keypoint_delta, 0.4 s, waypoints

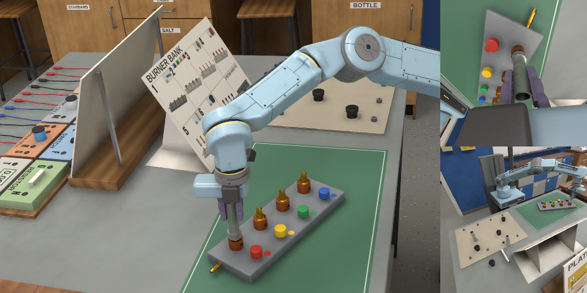R -49 749 968, 0 100 0, -99 0 16, 21. Base. Camera 860, -6 52 85, 99 11 0

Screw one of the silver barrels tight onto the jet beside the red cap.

R499501499491500498510500504
